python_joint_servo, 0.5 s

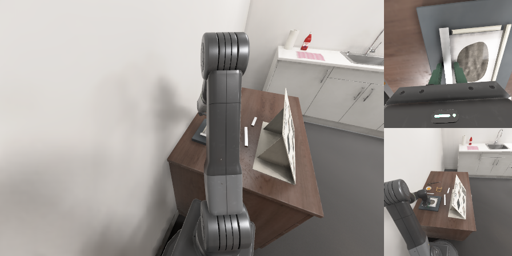R joints -25 41 92 0 47 -61, 515 144 40, 0 0 -100, 100 -6 0, 27. Torso joints 461. Base. Head 22 42. Camera -91 32 660, 69 28 -67, 38 -93 0
arm.servo_j([-0.445, 0.719, 1.613, -0.002, 0.813, -1.068])
arm.gripper.move(0.027)
torso.move(0.461)
base.move(0.000, 0.000, 0.000)
head.move(0.386, 0.734)

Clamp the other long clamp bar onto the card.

arm.servo_j([-0.381, 0.674, 1.579, -0.004, 0.883, -0.917])
arm.gripper.move(0.032)
